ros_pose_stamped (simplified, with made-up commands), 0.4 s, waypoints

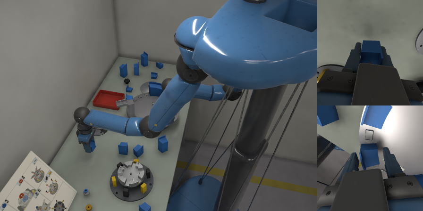R 327 37 109, 0 0 -100, 99 -16 0, 56. L 492 434 78, 0 0 -100, 55 -84 0, 39. Base. Camera -335 838 1159, 49 -54 -68, -73 -68 2
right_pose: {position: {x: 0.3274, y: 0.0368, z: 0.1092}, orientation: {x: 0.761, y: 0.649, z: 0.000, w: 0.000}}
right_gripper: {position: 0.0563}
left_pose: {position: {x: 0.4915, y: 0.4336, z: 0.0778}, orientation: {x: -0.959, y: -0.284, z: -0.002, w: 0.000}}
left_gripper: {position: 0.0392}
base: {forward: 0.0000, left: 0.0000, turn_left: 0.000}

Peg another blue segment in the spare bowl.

right_pose: {position: {x: 0.3296, y: 0.0284, z: 0.1525}, orientation: {x: 0.761, y: 0.649, z: 0.006, w: 0.000}}
left_pose: {position: {x: 0.4595, y: 0.3768, z: 0.1224}, orientation: {x: -0.990, y: -0.138, z: -0.001, w: -0.002}}
left_gripper: {position: 0.0293}
base: {forward: -0.0001, left: -0.0001, turn_left: 0.000}
